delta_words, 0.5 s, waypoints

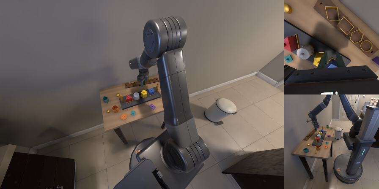R 10 600 574, 0 100 0, 51 0 86, 27. Base. Head 54 52. Camera 1519, 0 79 61, 100 0 0

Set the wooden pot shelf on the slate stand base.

R left 8 down 47 away 94 ccw 39 open 50 B500500500
